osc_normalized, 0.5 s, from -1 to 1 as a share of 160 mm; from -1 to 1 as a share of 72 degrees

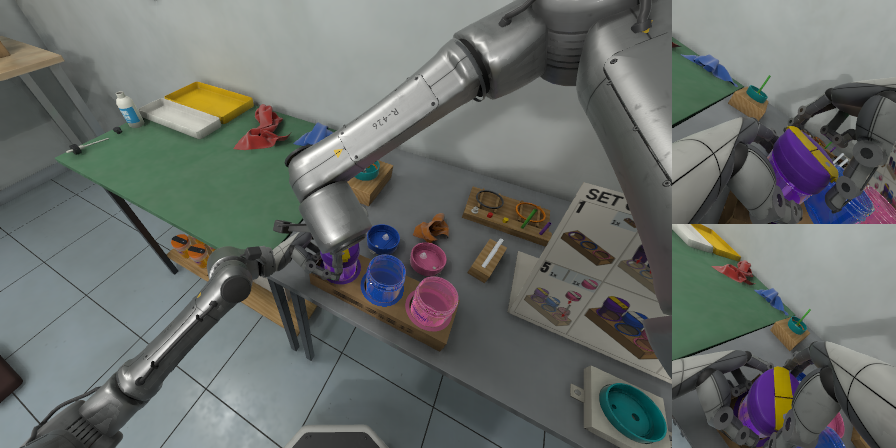R 497 -14 121, 0 0 -100, 97 -26 0, 93, tips 10 -3 134, 26 105 136, 7 105 135, -11 43 71. L 498 -8 75, -25 -92 -29, -97 26 0, 67, tips 12 -9 134, 26 -92 135, 7 -93 135, -11 -47 60. Base. Camera 133 1 607, 66 0 -75, 0 -100 0

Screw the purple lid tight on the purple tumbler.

[0.000, 0.000, 0.000, 0.000, 0.000, 0.000, -0.55, 0.004, 0.011, 0.000, 0.000, -0.050, 0.000, 0.000, -0.066, 0.000, 0.000, 0.000, 0.000, 0.000, 0.000, 0.000, 0.000, 0.000, 0.000, -0.01, 0.000, 0.000, 0.000, 0.000, 0.000, 0.000, 0.000, 0.000, 0.000, 0.000, 0.000, 0.000, 0.000, 0.000, 0.000]
